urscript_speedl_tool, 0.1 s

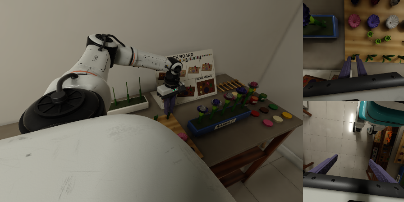R 305 230 -149, 0 100 0, -36 0 93, 128. L 91 535 575, 0 100 0, -85 0 -53, 20. Base. Head 69 39. Camera 603, 0 63 78, 100 0 0

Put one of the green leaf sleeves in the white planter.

speedl(in_tool([0.000, 0.000, 0.000, 0.00, 0.00, 0.00]), a=5) # right
rq_move(0) # right
speedl(in_tool([0.000, 0.000, 0.000, 0.00, 0.00, 0.00]), a=5) # left
rq_move(215) # left
set_base([0.000, 0.000, 0.00])
set_head([0.00, 0.00])
